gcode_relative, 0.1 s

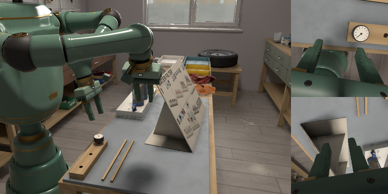R 595 -153 252, 0 34 -94, -100 0 0, 30. L 379 -72 132, 26 -3 -96, -11 -99 0, 56. Base. Camera 773 -875 539, -22 91 -36, 97 23 0

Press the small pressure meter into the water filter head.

T2 G91 G1 X0.4 Y-13.1 Z-9.7 A0.2 B0.0 C1.9 S56.0
